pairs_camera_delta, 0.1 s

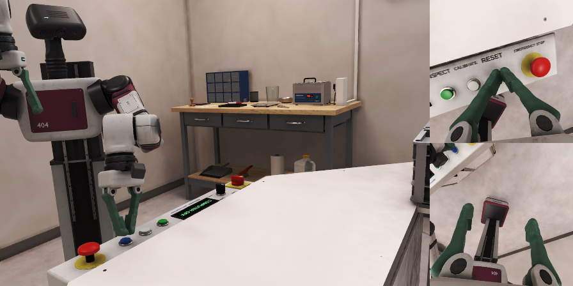R -442 -71 748, 5 98 19, -99 8 -14, 100. L -185 178 719, 10 99 -12, -61 -4 -79, 0. Camera 1166, -5 -98 -19

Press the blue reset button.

R: position x=+0 y=+0 z=+0 | L: position x=+0 y=+4 z=+1 grip=+1
